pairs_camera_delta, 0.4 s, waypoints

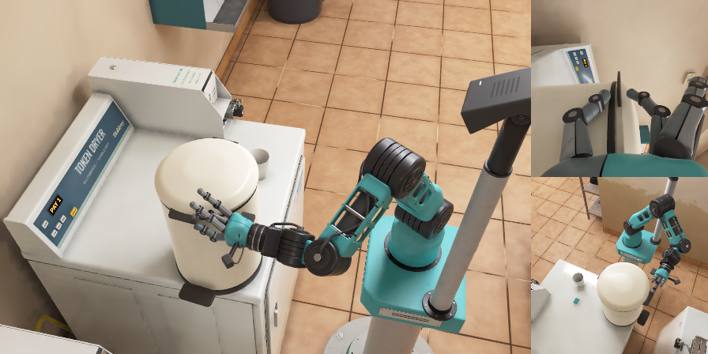R -149 100 1207, -94 -23 24, -3 -67 -74, 21, tips 0 -20 121, 19 85 110, 0 16 123, -19 85 110. Camera 1311, -3 -67 -74

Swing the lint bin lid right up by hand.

position x=-7 y=-1 z=+2 rotation rx=+0.0 ry=-0.1 rz=+0.0 grip=-5 thumb thumb_x=+0 thumb_y=+4 thumb_z=-1 index index_x=+0 index_y=+0 index_z=-1 middle middle_x=+0 middle_y=-5 middle_z=-1 ring ring_x=+0 ring_y=+0 ring_z=-1
